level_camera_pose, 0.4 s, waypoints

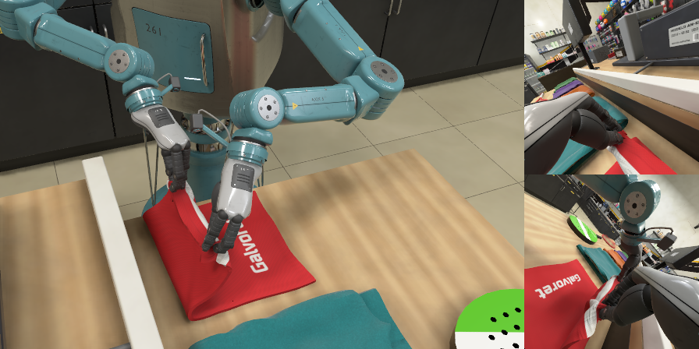R -126 650 736, 7 96 -27, 58 -26 -77, 1, tips 16 36 125, 21 51 126, 5 52 126. L -54 647 592, -34 92 -18, -15 14 98, 0, tips 15 -37 125, 22 -51 126, 3 -49 126. Camera 1561, 3 65 76, 100 -4 0
R469662434507596473558474423001t500500500i500500500m500500500 L486662398466592482485514598000t500500500i500500500m500500500

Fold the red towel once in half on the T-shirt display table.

R485673441505595468571474435000t505541477i496472485m500486492 L504673405453586479493520598000t505458477i496528485m502514492
